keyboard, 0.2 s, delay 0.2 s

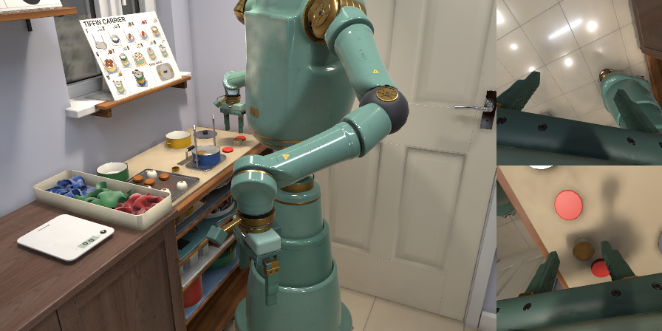R -79 614 1827, 0 100 -1, -82 1 57, 62. L 2 530 677, 0 100 0, -41 0 91, 110. Base. Camera 1489, -1 40 92, 100 3 0

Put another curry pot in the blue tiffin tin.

R> d2 f10 w2
